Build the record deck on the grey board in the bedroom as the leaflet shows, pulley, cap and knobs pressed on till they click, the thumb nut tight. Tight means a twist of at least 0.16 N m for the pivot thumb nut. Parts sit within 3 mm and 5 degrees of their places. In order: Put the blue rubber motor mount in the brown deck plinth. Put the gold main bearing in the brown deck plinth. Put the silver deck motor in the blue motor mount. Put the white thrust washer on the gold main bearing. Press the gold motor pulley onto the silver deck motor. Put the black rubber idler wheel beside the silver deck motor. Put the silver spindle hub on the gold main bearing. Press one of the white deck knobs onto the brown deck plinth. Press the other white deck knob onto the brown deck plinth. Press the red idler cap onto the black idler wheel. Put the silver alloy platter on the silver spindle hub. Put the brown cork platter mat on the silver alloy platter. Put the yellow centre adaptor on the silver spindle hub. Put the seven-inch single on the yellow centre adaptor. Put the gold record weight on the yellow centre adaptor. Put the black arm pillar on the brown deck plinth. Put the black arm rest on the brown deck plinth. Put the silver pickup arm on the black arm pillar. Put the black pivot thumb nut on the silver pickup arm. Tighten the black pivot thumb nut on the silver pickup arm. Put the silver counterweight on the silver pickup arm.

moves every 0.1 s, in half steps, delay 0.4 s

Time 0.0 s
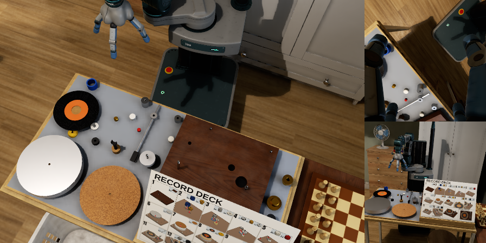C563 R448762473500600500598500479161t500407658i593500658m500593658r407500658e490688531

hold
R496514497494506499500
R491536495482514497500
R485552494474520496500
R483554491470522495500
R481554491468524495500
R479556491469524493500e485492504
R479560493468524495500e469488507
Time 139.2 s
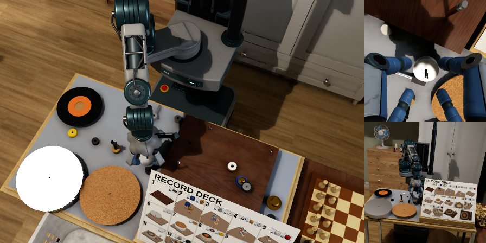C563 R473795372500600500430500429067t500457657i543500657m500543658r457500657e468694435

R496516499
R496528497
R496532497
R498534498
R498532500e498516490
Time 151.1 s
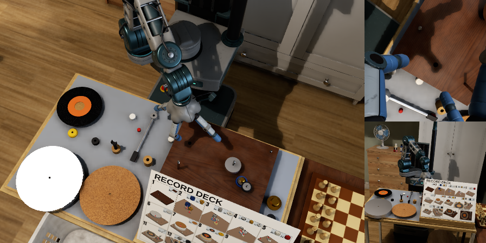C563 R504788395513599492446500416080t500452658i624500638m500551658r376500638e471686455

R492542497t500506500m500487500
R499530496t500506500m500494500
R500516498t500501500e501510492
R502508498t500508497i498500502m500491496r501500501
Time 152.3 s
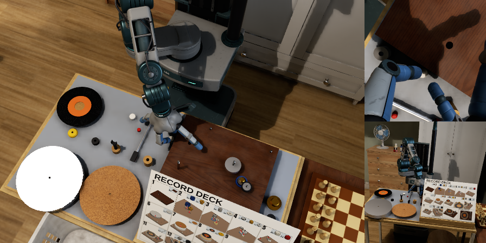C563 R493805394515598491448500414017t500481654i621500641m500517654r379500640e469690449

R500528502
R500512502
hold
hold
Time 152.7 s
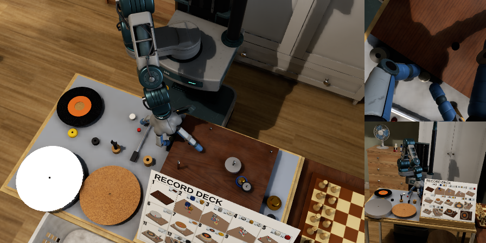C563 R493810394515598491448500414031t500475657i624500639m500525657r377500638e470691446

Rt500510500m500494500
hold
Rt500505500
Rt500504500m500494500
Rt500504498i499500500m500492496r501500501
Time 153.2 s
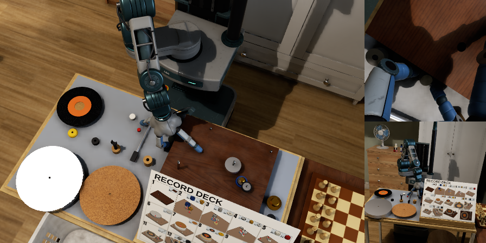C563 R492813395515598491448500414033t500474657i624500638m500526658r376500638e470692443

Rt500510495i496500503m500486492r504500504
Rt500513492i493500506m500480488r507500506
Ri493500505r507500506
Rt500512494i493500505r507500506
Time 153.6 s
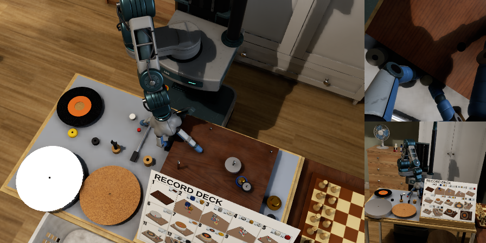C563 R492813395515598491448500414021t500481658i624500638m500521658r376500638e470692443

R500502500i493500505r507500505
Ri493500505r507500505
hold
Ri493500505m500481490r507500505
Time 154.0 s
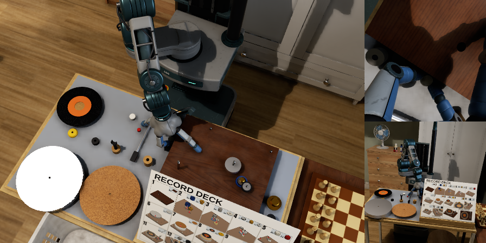C563 R492813395515598491448500414018t500483656i620500642m500520657r381500642e470692443

R500502500
R502500500
R502496500i493500505r507500505
R500490500
R500490500i493500505r507500505
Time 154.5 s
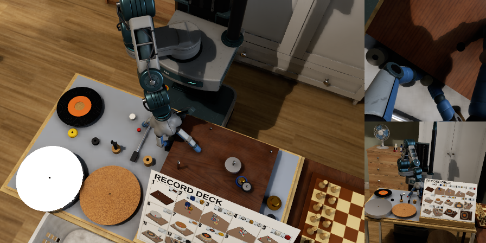C563 R492813395515598491448500414018t500483656i618500643m500520657r383500644e470692444

Ri493500504r507500505
Ri493500504r507500504
R500500500
Ri495500503r502500501
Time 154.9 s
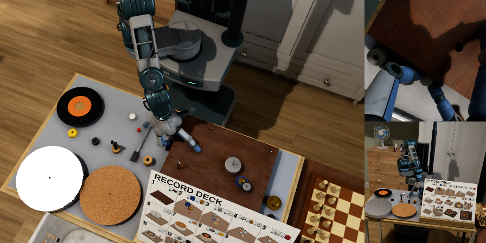C563 R493811395515598491448500414018t500483656i613500646m500520657r388500648e470692445

Rr504500502
Rr505500502
R500484500
R500456498
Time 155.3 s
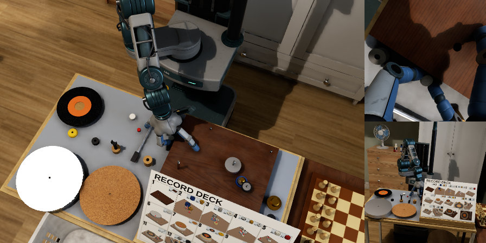C563 R493811395515598491448500414018t500483656i608500649m500520657r395500652e470691445

R517432497i496500503r504500502
R543420495500502500500
R573438489i496500503
R596472482502504500500i494500503
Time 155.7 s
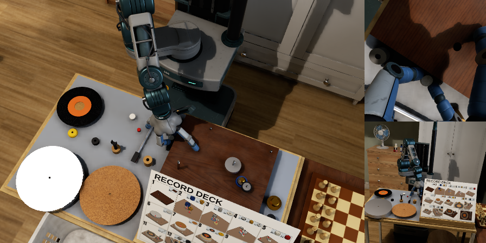C563 R493809395515598491448500414018t500483656i606500651m500520657r399500654e470691446

R611496479502504500500
R615504477500504500500
R612502481
R608500480500504500500
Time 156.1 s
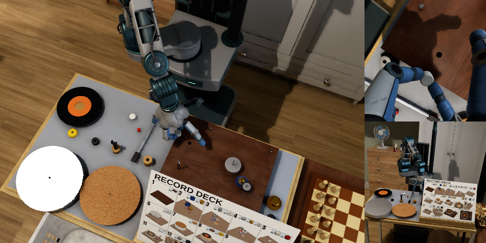C563 R498796394515598490447500415018t500483656i603500653m500520657r402500655e470687453

R611500479e561520459
R617500480498504498500
R618498482498504498500
R618496484498504500500
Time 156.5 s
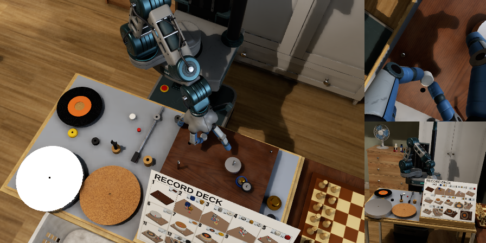C563 R524795389514599491445500416018t500483656i598500656m500520657r403500656e481689443

R612496483
R604496484498504498500
R594500484
R581502486500502500500
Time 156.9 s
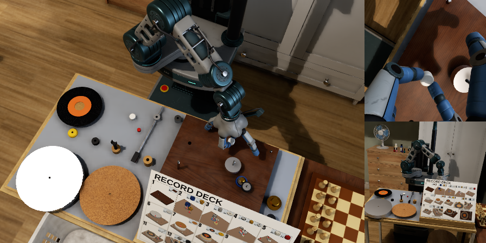C563 R548795385514599491442501418018t500483656i597500656m500520657r403500656e495693434

R562508491500502500500
R541520494t500508497m500486494
R523522495t500506498m500488495
R512514498t500505498m500491496
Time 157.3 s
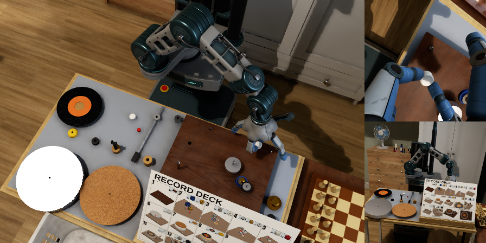C563 R569794381514599490440501420018t500483656i597500656m500520657r403500656e510698426

R506506499
hold
hold
hold
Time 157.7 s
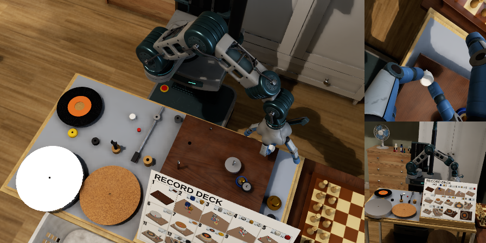C563 R581797380514599490439501420018t500483657i597500656m500520657r403500656e519702423

hold
R500504502
R498510502
R498510502
R500508502
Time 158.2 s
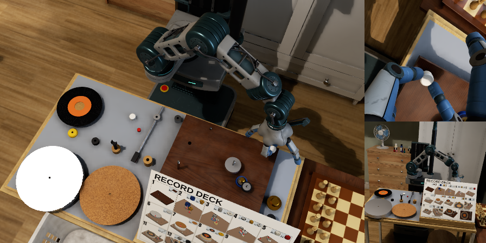C563 R582798379514599490439501420019t500483657i597500656m500520657r403500656e519702422

R500508500
R500510500t500506497m500490495
R500500500t500508496m500487494
Rm500486493
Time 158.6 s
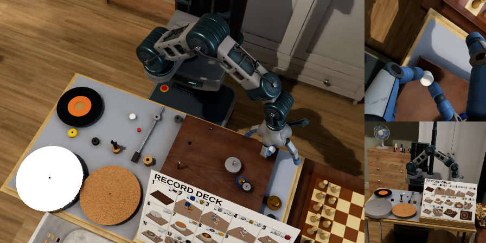C563 R581800380514599490439501420019t500483657i597500656m500520657r403500656e520702422

Rt500508496
hold
hold
hold
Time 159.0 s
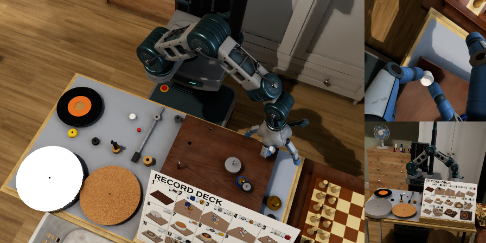C563 R582800380513599491439501420018t500483657i597500656m500520657r402500656e520703422

hold
R500498498
R500498498500500502500
R500500498502500502500t500509496m500484493
R500506500t500507497m500487494
R500508500t500505498m500491496
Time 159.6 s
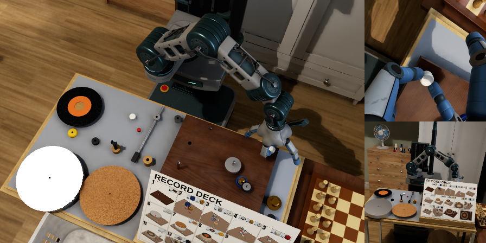C563 R581800380514599490439501420018t500483657i597500656m500520657r402500656e520703422

R500508500
R500512500t500507497m500488495
R500500500t500508496m500486493
Rt500509496m500485493
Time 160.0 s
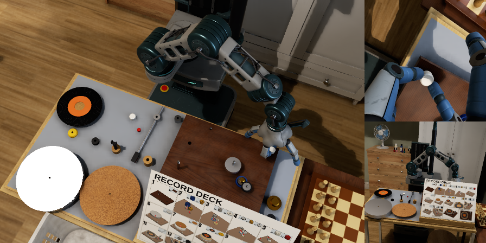C563 R582801380513599491439501420018t500483657i597500656m500520657r402500656e521703422

hold
hold
hold
hold
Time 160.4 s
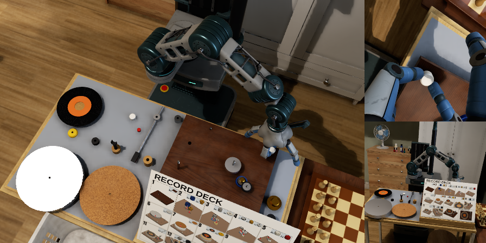C563 R582801380512599492439501421018t500483657i597500656m500520657r402500655e521703421

R500502498
R502504498
R502504500t500509495m500484492
R504502503t500510495m500482491
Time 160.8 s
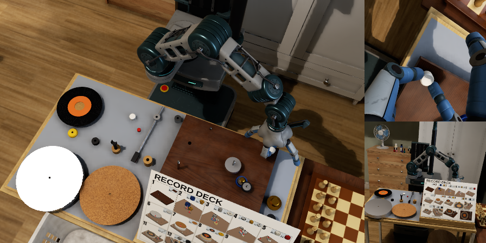C563 R582801380512599491439501421018t500483657i597500656m500520657r402500655e521703421

R501502504t500512494m500480489
R499502506t500511494
R497502506
R495502503
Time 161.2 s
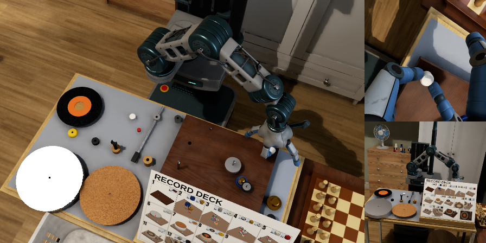C563 R582801379512599492439501421018t500484657i597500656m500520657r401500655e521703421

R494502499
R494502497
R497502495
R499502496
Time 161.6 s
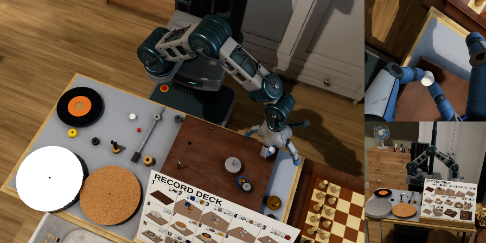C563 R581801380512599491439500421017t500484656i597500656m500520657r402500655e521703422

R501502496
R503502496
R505502497
R504502499
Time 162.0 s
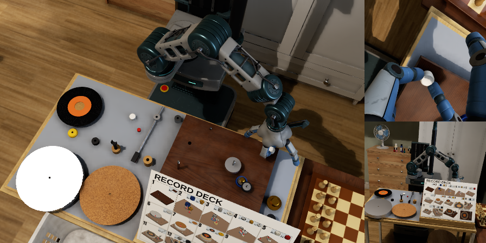C563 R581801380512599492439501421017t500484656i597500656m500520657r402500655e521703421

R502502500
R498502500
hold
hold
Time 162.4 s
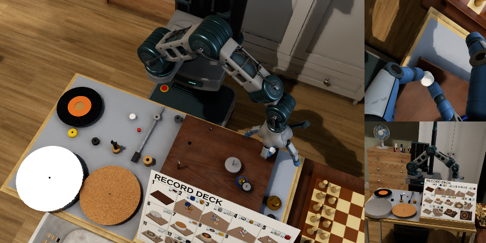C563 R582801379512599492439501421017t500484656i597500656m500520657r400500655e521703421

hold
R498508498
R498512498
hold
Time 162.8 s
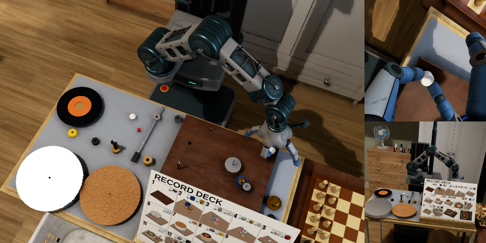C563 R582801379512599492439501421017t500484656i597500656m500520657r400500655e521703421

R500498500
hold
R500500498
hold
hold
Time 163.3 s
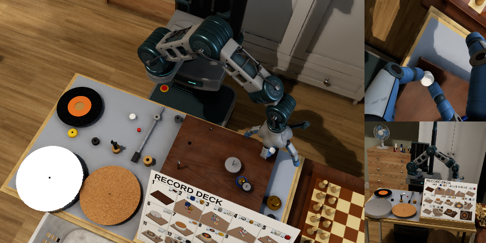C563 R582802379511599492439501421017t500484656i597500656m500520657r400500655e522704421

hold
R498504500
R498508500
R498510500
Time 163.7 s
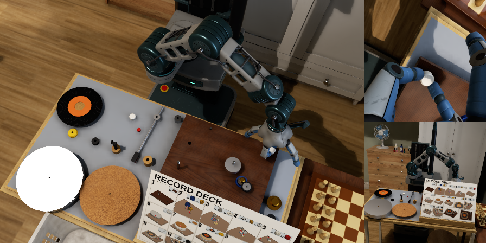C563 R582801379512599492439501421017t500484656i597500656m500520657r400500655e521703421

R498512500
R498512500
hold
hold
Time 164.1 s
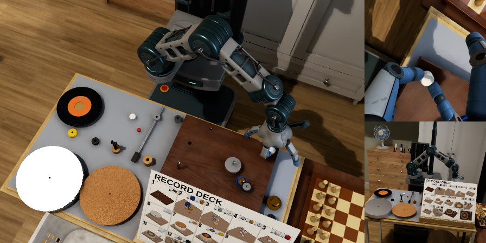C563 R582801380512599492439501421017t500484656i597500656m500520657r400500655e521703421

hold
R498510498
R498512498
hold
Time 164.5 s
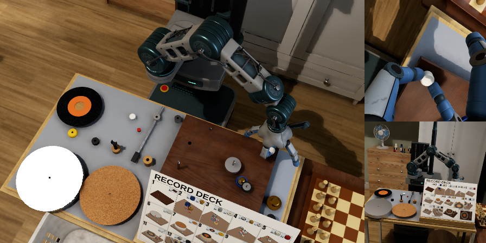C563 R582802380511599492438501421017t500484656i597500656m500520657r400500654e522704421

hold
Rt500510495m500479489
hold
R498506498t500507497m500484492r503500502
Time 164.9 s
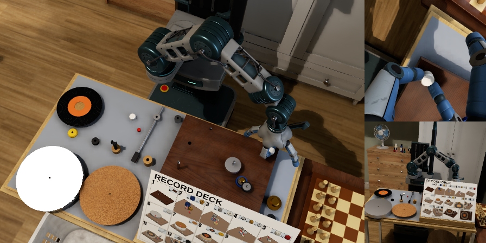C563 R582803380511599492438501422017t500484656i597500656m500520657r399500654e522704421

R498494498t500503499m500495498r501500501
R498482498t500499500m500501500r501500500
R498482500t500497500m500503500r500500499
Rt500495500m500505500r500500499
R502498500r499500500
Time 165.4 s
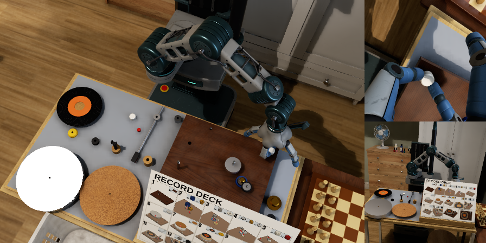C563 R582803380511599492438501422017t500484656i597500656m500520657r398500654e522704421

Rt500496500i505500498m500502500r496500498
Rt500496500i515500491r490500494
Ri518500489r486500491
R500496498i517500489r487500491
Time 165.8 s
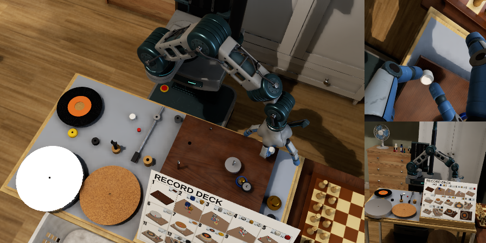C563 R581800380512599491439501421024t500481657i597500656m500523657r399500653e521703422

R501486494t500499501i514500490r490500493
R501484494t500503501i511500492m500495500r490500492
R501492496
Rt500505500m500495500
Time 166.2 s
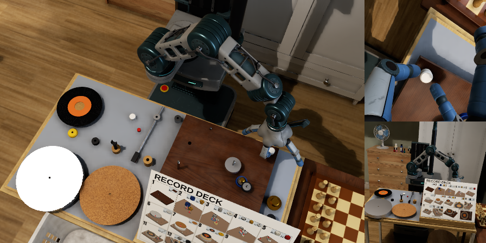C563 R581800379513599491439501421031t500475657i611500648m500525657r388500647e521703422

Rt500506500m500495500
Rt500506500m500495500
Rt500506500m500495500
Rt500506500m500495500
